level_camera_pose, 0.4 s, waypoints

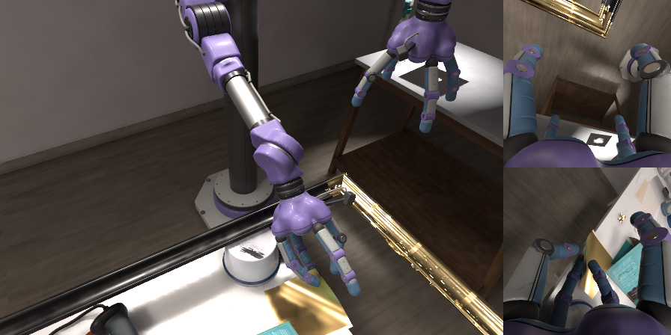R 140 679 416, 33 75 -58, -87 0 -50, 31, tips 0 -35 179, 110 0 179, 0 16 181, -21 0 183. L 346 435 721, 0 100 0, -100 0 -8, 195, tips 0 110 179, 110 0 179, 0 -110 179, -110 0 179. Camera 1493, -1 67 74, 100 1 0
R535670354533575442413500450031t500500500i500500500m500500500r500500500 L587609430500600500400500492195t500500500i500500500m500500500r500500500

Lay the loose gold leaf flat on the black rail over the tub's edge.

R533671355532577444413500450023t500500501m500492497r511500496
